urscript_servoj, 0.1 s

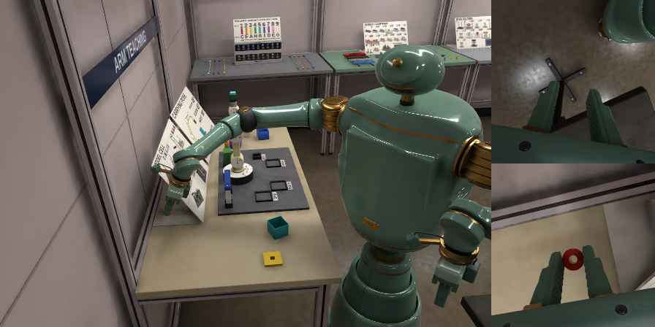R joints 86 55 -89 69 -138 80 34, 606 -497 979, 33 -28 -90, -59 -81 4, 23. L joints 113 75 -107 135 127 -106 15, 333 305 1049, -1 0 -100, -98 -21 1, 33. Torso joints 366. Base. Camera 1003 485 1727, -53 -69 -50, -78 62 -5
servoj([1.4998, 0.9627, -1.5605, 1.2122, -2.4048, 1.3914, 0.5900]) # right
rq_move(201) # right
servoj([1.9746, 1.3100, -1.8615, 2.3503, 2.2194, -1.8443, 0.2541]) # left
rq_move(180) # left
set_torso([0.366])
set_base([0.000, 0.000, 0.0000])

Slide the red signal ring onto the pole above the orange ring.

servoj([1.5847, 1.0556, -1.6341, 1.4258, -2.4684, 1.6217, 0.5958]) # right
rq_move(215) # right
servoj([1.9751, 1.3100, -1.8614, 2.3511, 2.2193, -1.8445, 0.2549]) # left
set_base([0.000, 0.000, 0.0001])
